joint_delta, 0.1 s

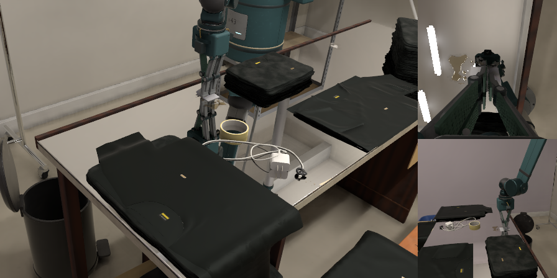R joints -30 42 156 0 90 30, 657 363 774, 0 0 -100, 0 -100 0, 2. Torso joints 187. Camera 1619 1313 1471, -60 -58 -55, -72 69 7

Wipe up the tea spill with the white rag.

R505501503498502495498
